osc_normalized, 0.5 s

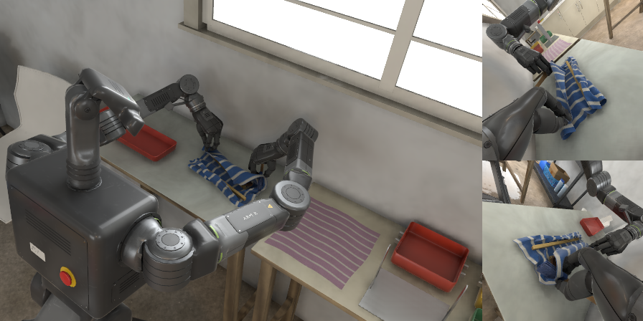R 616 -105 819, 10 4 -99, -43 90 0, 4, tips 16 38 124, 26 57 125, 7 57 125, -10 42 56, -22 41 51. L 623 122 817, 0 -7 -100, 10 99 -7, 0, tips 12 -44 124, 24 -47 125, 7 -54 128, -10 -43 56, -22 -42 51. Base. Camera -319 -608 1757, 65 41 -64, 58 -81 7

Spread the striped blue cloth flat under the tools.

[0.000, 0.000, 0.000, 0.000, 0.000, 0.000, 1.00, 0.000, 0.000, 0.000, 0.000, 0.000, 0.000, 0.000, 0.000, 0.000, 0.000, 0.000, 0.000, 0.000, 0.000, 0.000, 0.000, 0.033, 0.003, 0.000, 0.000, 0.000, 1.00, 0.000, 0.000, 0.000, 0.000, 0.000, 0.000, 0.000, 0.000, 0.000, 0.000, 0.000, 0.000, 0.000, 0.000, 0.000, 0.000, 0.000, 0.000]
